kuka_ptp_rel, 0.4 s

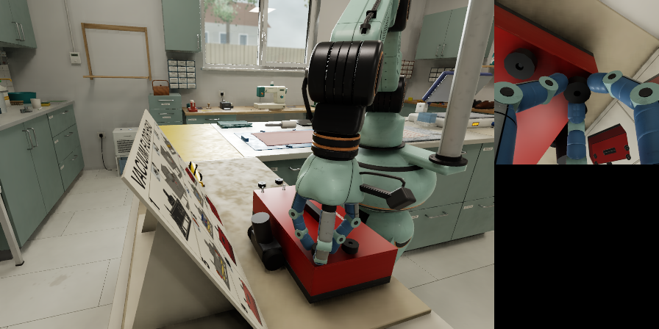R joints -41 50 66 -4 61 45, 475 422 105, 0 0 -100, 100 -3 0, 21, tips 0 -18 146, 17 11 146, -16 9 147. Torso joints 311. Base. Camera 690 705 353, -30 -90 -33, -95 31 2

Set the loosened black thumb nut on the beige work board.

PTP_REL {A1 -0.01, A2 -0.20, A3 0.33, A4 0.11, A5 -0.36, A6 -46.18}
GRIP(4.4)
SET_thumb({thumb_x 0.0, thumb_y 6.2, thumb_z -2.7})
SET_index({index_x -7.1, index_y -4.7, index_z -4.8})
SET_middle({middle_x 7.5, middle_y -4.2, middle_z -4.7})
